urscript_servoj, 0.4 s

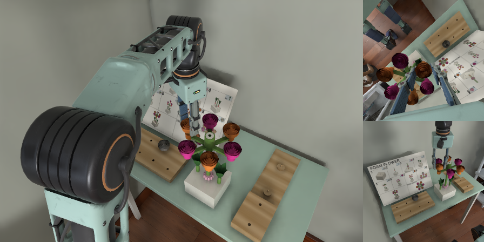R joints -15 14 2 88 -1 78 42, 478 137 306, 0 0 -100, 42 91 0, 46. Torso joints 230. Base. Camera 84 -157 842, 53 43 -73, 58 -81 -6
servoj([-0.2678, 0.2434, 0.0356, 1.5366, -0.0096, 1.3659, 0.7405])
rq_move(171)
set_torso([0.230])
set_base([0.000, 0.000, 0.0000])

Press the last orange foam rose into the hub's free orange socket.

servoj([-0.2679, 0.2468, 0.0356, 1.5619, -0.0101, 1.3362, 0.7409])
rq_move(189)
